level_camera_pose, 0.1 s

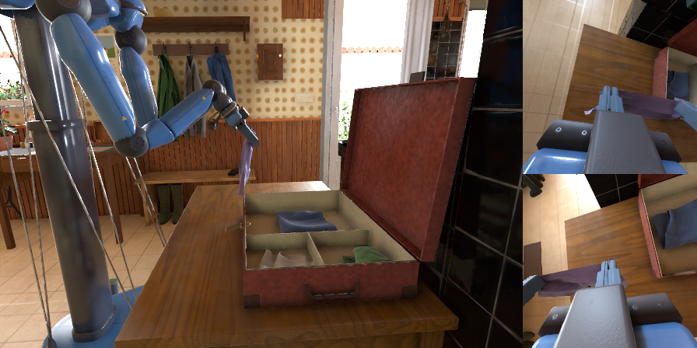R -34 136 1070, 60 78 15, 6 14 -99, 2. L -45 136 1238, 62 78 -7, 6 -14 -99, 2. Base. Camera 388, -1 24 97, 100 2 0
R492534518560578515506514401002 L489534560562578493506486401002 B500500500

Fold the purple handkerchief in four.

R492534518560578515506514401001 L489534560562578493506486401005
